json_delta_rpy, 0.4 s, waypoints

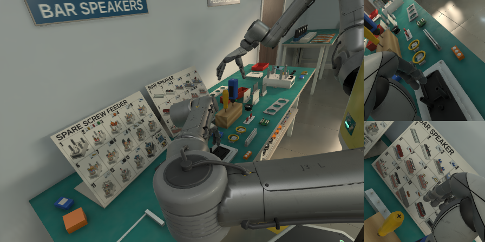R 481 -473 254, 0 0 -100, 100 0 0, 104, tips 9 -10 133, 25 112 135, 7 113 135, -11 113 131. L 528 -82 89, 0 0 -100, 35 94 0, 91, tips 10 4 134, 25 -104 135, 7 -102 135, -11 -43 71. Base. Camera 399 510 565, 32 -81 -49, -95 -30 -11

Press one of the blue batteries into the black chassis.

{"right": {"position": {"x": 0.1, "y": -0.1, "z": -0.1}}, "left": {"position": {"x": 1.2, "y": -59.0, "z": 0.6}, "rotation": {"roll": -0.1, "pitch": -0.2, "yaw": 2.6}, "grip": 0.59, "thumb": {"thumb_x": 3.1, "thumb_y": -17.0, "thumb_z": -0.1}, "index": {"index_x": -0.1, "index_y": 14.6, "index_z": -0.1}, "middle": {"middle_x": 0.0, "middle_y": 13.9, "middle_z": 0.0}, "ring": {"ring_x": 0.0, "ring_y": -0.3, "ring_z": -0.2}}}
